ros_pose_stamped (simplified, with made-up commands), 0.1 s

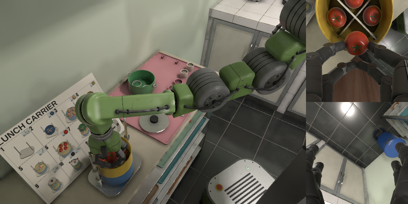R 409 -397 201, 0 0 -100, 42 91 0, 126, tips 18 -74 147, 18 74 147, -18 74 147, -18 -74 147. L 233 725 178, -1 -3 -100, -41 -91 4, 34, tips 19 24 147, 18 -26 146, -18 -7 142, -18 7 142. Base. Camera -171 815 859, 59 -37 -72, -53 -85 0
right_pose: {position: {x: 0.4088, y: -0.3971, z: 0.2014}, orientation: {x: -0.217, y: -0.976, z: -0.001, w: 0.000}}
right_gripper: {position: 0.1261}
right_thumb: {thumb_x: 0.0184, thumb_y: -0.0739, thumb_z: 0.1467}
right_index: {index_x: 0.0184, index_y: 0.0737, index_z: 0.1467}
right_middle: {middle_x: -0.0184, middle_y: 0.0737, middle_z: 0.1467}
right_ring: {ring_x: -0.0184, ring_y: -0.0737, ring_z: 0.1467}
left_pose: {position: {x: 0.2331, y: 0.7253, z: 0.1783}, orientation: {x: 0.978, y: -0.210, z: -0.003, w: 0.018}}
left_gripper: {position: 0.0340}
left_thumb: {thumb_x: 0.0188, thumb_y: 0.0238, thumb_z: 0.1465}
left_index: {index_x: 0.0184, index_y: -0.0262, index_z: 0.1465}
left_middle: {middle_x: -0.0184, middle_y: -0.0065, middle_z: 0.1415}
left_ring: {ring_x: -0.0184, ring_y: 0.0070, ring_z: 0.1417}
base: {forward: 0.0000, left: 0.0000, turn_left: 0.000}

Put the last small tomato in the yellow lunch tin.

right_pose: {position: {x: 0.4088, y: -0.3969, z: 0.2014}, orientation: {x: -0.217, y: -0.976, z: -0.001, w: 0.001}}
right_index: {index_x: 0.0184, index_y: 0.0736, index_z: 0.1467}
right_middle: {middle_x: -0.0184, middle_y: 0.0736, middle_z: 0.1467}
right_ring: {ring_x: -0.0184, ring_y: -0.0736, ring_z: 0.1467}
left_pose: {position: {x: 0.2342, y: 0.7264, z: 0.1713}, orientation: {x: 0.976, y: -0.218, z: -0.001, w: 0.023}}
left_gripper: {position: 0.0194}
left_thumb: {thumb_x: 0.0188, thumb_y: 0.0095, thumb_z: 0.1418}
left_index: {index_x: 0.0184, index_y: -0.0034, index_z: 0.1388}
left_middle: {middle_x: -0.0184, middle_y: -0.0042, middle_z: 0.1406}
left_ring: {ring_x: -0.0184, ring_y: 0.0047, ring_z: 0.1408}
base: {forward: 0.0001, left: 0.0000, turn_left: 0.000}
